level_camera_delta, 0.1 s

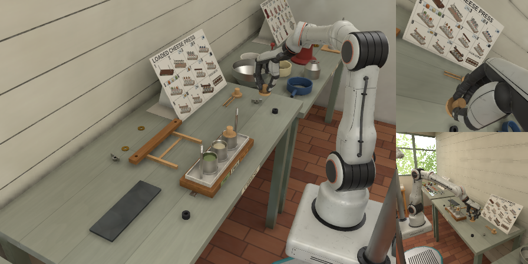R 283 779 1486, 0 100 1, -67 -1 75, 14, tips 20 48 177, 34 83 178, 9 84 178, -15 61 80, -31 59 72. Camera 1772, 0 56 83, 100 0 0

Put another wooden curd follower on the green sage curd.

R461482465499496500486t502513496i498492497m500495498r500500500l501499500
